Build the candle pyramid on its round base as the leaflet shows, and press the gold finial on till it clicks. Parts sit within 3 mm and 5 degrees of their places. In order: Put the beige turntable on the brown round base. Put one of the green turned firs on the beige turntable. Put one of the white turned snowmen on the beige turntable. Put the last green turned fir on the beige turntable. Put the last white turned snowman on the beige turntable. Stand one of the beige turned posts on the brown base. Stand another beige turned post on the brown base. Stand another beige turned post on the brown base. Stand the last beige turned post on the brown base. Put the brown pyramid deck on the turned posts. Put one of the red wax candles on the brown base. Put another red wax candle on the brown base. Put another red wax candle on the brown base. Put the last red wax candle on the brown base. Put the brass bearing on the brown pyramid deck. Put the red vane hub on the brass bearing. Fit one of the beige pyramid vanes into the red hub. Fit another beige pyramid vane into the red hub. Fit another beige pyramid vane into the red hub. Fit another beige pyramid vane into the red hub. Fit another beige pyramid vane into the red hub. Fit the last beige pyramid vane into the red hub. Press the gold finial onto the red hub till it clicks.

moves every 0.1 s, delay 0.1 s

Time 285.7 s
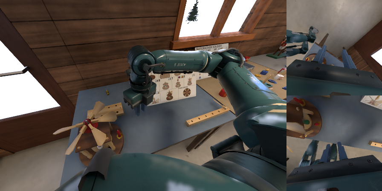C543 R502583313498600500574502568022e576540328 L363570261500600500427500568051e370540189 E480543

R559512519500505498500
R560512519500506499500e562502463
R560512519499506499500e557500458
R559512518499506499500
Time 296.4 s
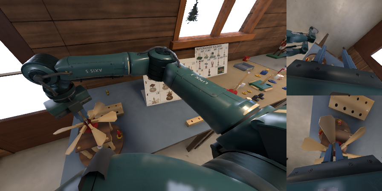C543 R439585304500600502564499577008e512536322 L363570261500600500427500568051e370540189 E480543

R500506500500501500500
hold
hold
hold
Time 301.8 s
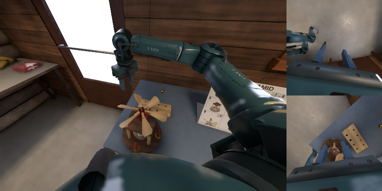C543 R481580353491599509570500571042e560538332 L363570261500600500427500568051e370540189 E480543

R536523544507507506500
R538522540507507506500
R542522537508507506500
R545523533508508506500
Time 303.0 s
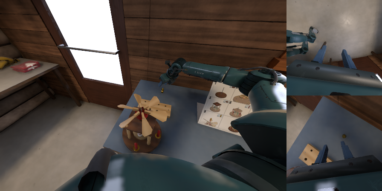C543 R537609394476587542588501548042e599552314 L363570261500600500427500568051e370540189 E480543

R513526517502502501500
R502519511
R497510505
R499504502
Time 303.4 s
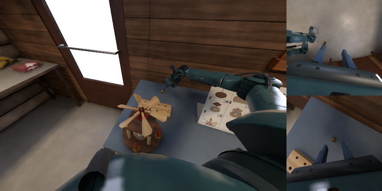C543 R542619401476586545589501546042e597555316 L363570261500600500427500568051e370540189 E480543

hold
R500500500
R499500500
R498503501
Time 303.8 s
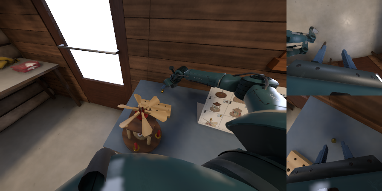C543 R542620401476586545589501546042e596555316 L363570261500600500427500568051e370540189 E480543

R497508503
R497512505
R496515507
R495518509
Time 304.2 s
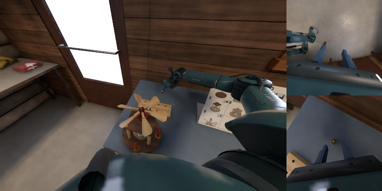C543 R540624403476586545589501546042e593557317 L363570261500600500427500568051e370540189 E480543

R494520510
R495517509
R497512507
R499507503
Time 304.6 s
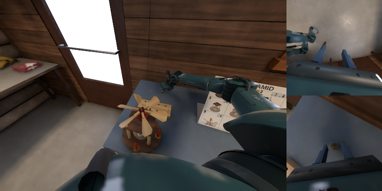C543 R538631407476586545589501546042e587561320 L363570261500600500427500568051e370540189 E480543

hold
hold
R499499500500500500476
hold
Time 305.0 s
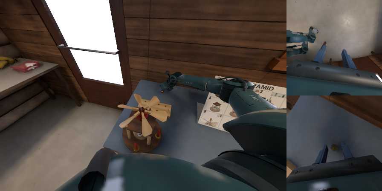C543 R538632407476586545589501546039e587562320 L363570261500600500427500568051e370540189 E480543

hold
R500500500
hold
hold
R500500500500500500495
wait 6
R501500500
hold
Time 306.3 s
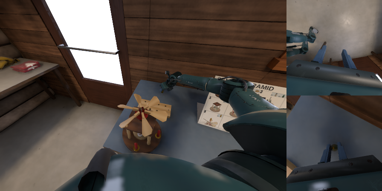C543 R538632407476586545589501546021e587562320 L363570261500600500427500568051e370540189 E480543

hold
hold
R500493500500500501490
R499485498500499501500
R496474493500495500500
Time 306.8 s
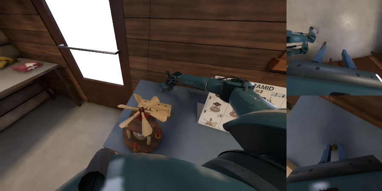C543 R538630407475586545589501546021e588560319 L363570261500600500427500568051e370540189 E480543

R492468485500491499500
R487464476500486500500
R483465468500481500500
R481467465500477500500
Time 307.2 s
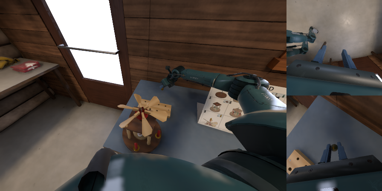C543 R534616399469586541580500560021e596554316 L363570261500600500427500568051e370540189 E480543

R480470464499475500500
R481472464499474500500
R481474464499473500500
R482474464499472500500e505491497
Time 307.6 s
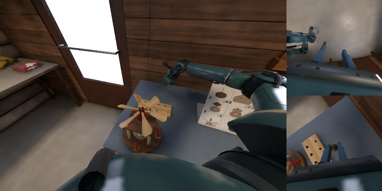C543 R526604383457586528554499584021e601551313 L363570261500600500427500568051e370540189 E480543

R482474465499471500500e503489499
R483474465499470501500e500492501
R484476465499470500500
R484476466500470500500
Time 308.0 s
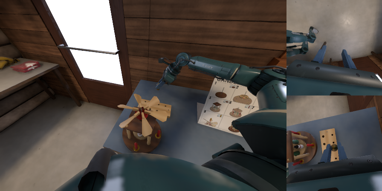C543 R519593369450586508515500599021e602547313 L363570261500600500427500568051e370540189 E480543

R484475465500470500500
R485475466499471500500
R485476466499471500500
R485475467500471500500
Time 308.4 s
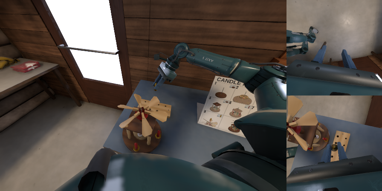C543 R513583354452587486472499596021e598546316 L363570261500600500427500568051e370540189 E480543

R486475466500471500500
R486474465500471500500
R486474465499472500500
R485473464499473500500e479489513
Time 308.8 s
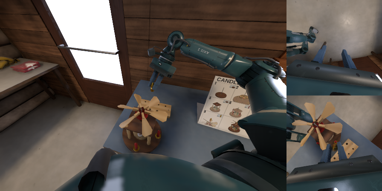C543 R507572339462587468435499576021e590543321 L363570261500600500427500568051e370540189 E480543

R485473463500474500500
R484476462500477500500
R484482462500479500500
R485497466500483500500
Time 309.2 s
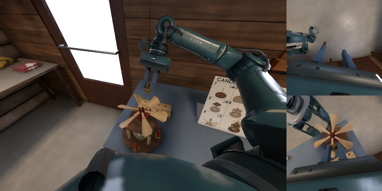C543 R501562323476587457412499547021e580539326 L363571261500600500427500568051e370540189 E480543

R488512473499487500500
R494522484499491500500
R498525494500494501500
R500522498
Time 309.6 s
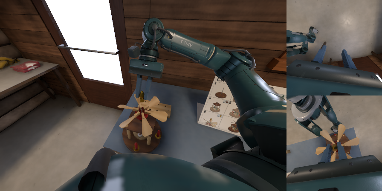C543 R497567313484587453405499531021e577543328 L363571261500600500427500568051e370540189 E480543

R500515500
R500508500500500500500
R500503500
hold
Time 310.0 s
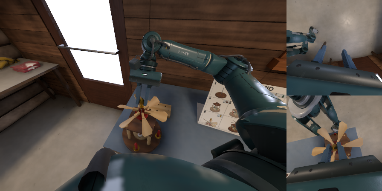C543 R497573313484587453404499529021e577545328 L363571261500600500427500568051e370540189 E480543

hold
R499502500
R499504501
R499506501
R499506501
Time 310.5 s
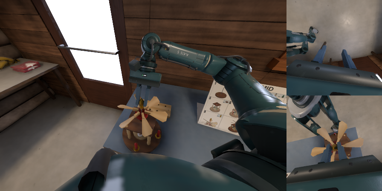C543 R496574313485587453404499529021e577546328 L363571261500600500427500568051e370540189 E480543

R499505500
R500504500
R500504500
R500505500
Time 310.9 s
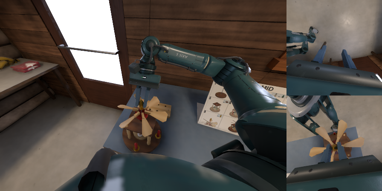C543 R496576314485587453404499529021e577547327 L363571261500600500427500568051e370540189 E480543

R500507500
R500509500e503501499
R500509500
R500507500
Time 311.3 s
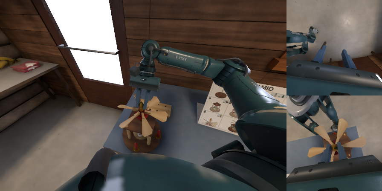C543 R496579314485587453404499529021e577547327 L363571261500600500427500568051e370540189 E480543

hold
hold
R500501501
R500499501
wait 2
